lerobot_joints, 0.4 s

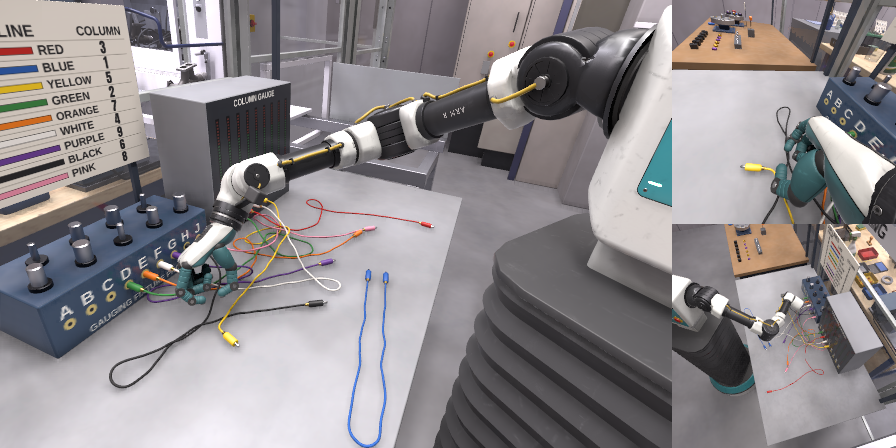R joints -9 63 91 93 -45 -5, 413 -455 58, -1 45 -89, 100 1 0, 10, tips 18 29 106, 18 65 108, 7 44 74, -10 41 66, -22 39 60. Torso joints 430. Base. Camera 548 72 515, -52 -71 -48, -83 56 8
{"j1.pos": -9.0, "j2.pos": 62.8, "j3.pos": 90.7, "j4.pos": 92.8, "j5.pos": -45.3, "j6.pos": -5.0, "grip.pos": 11, "thumb_x.pos": 17.7, "thumb_y.pos": 29.1, "thumb_z.pos": 106.3, "index_x.pos": 17.6, "index_y.pos": 65.2, "index_z.pos": 107.7, "middle_x.pos": 6.5, "middle_y.pos": 43.7, "middle_z.pos": 74.3, "ring_x.pos": -9.8, "ring_y.pos": 40.5, "ring_z.pos": 65.6, "little_x.pos": -21.5, "little_y.pos": 39.1, "little_z.pos": 59.6, "t1.pos": 430.2, "forward.pos": 0.0, "left.pos": 0.0, "turn_left.pos": 0.0}

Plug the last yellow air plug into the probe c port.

{"j1.pos": 7.4, "j2.pos": 54.0, "j3.pos": 74.3, "j4.pos": 96.0, "j5.pos": -68.4, "j6.pos": -27.5, "grip.pos": 11, "thumb_x.pos": 17.7, "thumb_y.pos": 29.0, "thumb_z.pos": 106.3, "index_x.pos": 17.7, "index_y.pos": 65.4, "index_z.pos": 107.4, "middle_x.pos": 6.5, "middle_y.pos": 43.7, "middle_z.pos": 74.5, "ring_x.pos": -9.8, "ring_y.pos": 40.6, "ring_z.pos": 65.8, "little_x.pos": -21.4, "little_y.pos": 39.6, "little_z.pos": 59.0, "t1.pos": 430.2, "forward.pos": 0.0, "left.pos": 0.0, "turn_left.pos": 0.0}
